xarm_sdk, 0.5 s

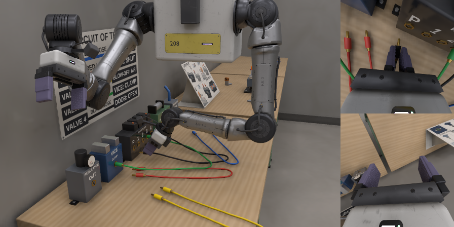R 636 -133 393, 44 20 -87, 90 -9 43, 94. L 157 -159 51, 14 -56 -82, -97 -24 0, 13. Base. Camera 1178 352 585, -88 -36 -32, -37 93 -2
right.set_servo_cartesian([636.4, -132.8, 392.5, 153.6, -12.7, 90.2])
right.set_gripper_position(850)
left.set_servo_cartesian([156.7, -159.3, 51.4, 179.9, -35.3, -76.3])
left.set_gripper_position(115)
base.move(0.0, 0.0, 0.0)

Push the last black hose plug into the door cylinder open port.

right.set_servo_cartesian([636.2, -133.0, 392.5, 153.6, -12.7, 90.1])
left.set_servo_cartesian([72.2, -140.3, 94.3, 180.0, -35.4, -81.3])
left.set_gripper_position(0)
base.move(-0.1, 0.0, 0.0)
